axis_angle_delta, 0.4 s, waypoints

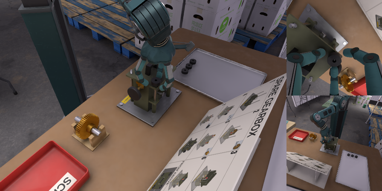R 256 -431 161, 0 0 -100, -55 -83 0, 46, tips 0 -31 152, 27 16 152, -27 16 152. Base. Camera 120 -893 571, 14 69 -70, 98 -19 1

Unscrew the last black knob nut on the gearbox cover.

position: 0.1 -0.1 -0.1; rotation: -0.01 -0.01 -1.00 22.6; gripper: 4.6; thumb: 0.0 0.0 0.0; index: 0.0 0.0 0.0; middle: 0.0 -0.1 0.0
base: 0.0 0.0 0.0
